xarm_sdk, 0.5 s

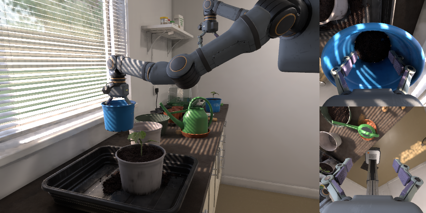R 626 16 498, 0 0 -100, 0 -100 0, 106. L 511 570 199, 0 1 -100, 71 70 0, 91. Camera -396 807 425, 89 -42 -19, -43 -90 -1
right.set_servo_cartesian([626.2, 16.0, 498.1, 179.8, 0.2, 0.0])
right.set_gripper_position(850)
left.set_servo_cartesian([511.3, 570.4, 199.3, 179.8, -0.3, 134.7])
left.set_gripper_position(733)

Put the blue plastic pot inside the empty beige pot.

right.set_servo_cartesian([626.6, 15.9, 497.9, 179.9, 0.1, 0.0])
left.set_servo_cartesian([557.0, 484.3, 193.8, 179.9, -0.1, 134.7])
left.set_gripper_position(781)
